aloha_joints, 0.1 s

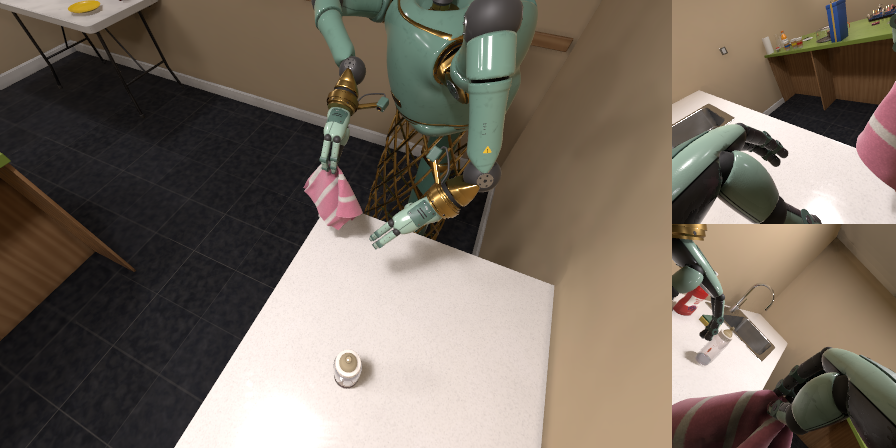R joints 108 -13 74 85 43 38 -93, 391 232 252, 25 35 -90, 59 69 43, 0, tips 13 37 102, 18 47 105, 3 47 104. L joints 150 26 -59 119 -87 53 71, 326 383 197, 18 -37 -91, -93 -38 -2, 64, tips 12 -1 105, 18 -78 105, 3 -77 105. Torso joints 838. Camera 539 676 714, -19 -54 -82, -94 33 0
[2.613, 0.447, -1.024, 2.077, -1.527, 0.921, 1.240, 0.79, 0.012, -0.001, 0.105, 0.018, -0.078, 0.105, 0.003, -0.077, 0.105, 1.893, -0.227, 1.284, 1.482, 0.743, 0.669, -1.632, 0.00, 0.013, 0.037, 0.102, 0.018, 0.047, 0.105, 0.003, 0.047, 0.104, 0.838]

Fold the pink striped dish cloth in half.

[2.532, 0.654, -0.979, 1.928, -1.585, 0.999, 1.287, 0.79, 0.013, -0.001, 0.105, 0.018, -0.078, 0.105, 0.004, -0.077, 0.105, 1.895, -0.224, 1.285, 1.487, 0.742, 0.670, -1.631, 0.00, 0.015, 0.051, 0.096, 0.017, 0.035, 0.100, 0.004, 0.044, 0.102, 0.838]
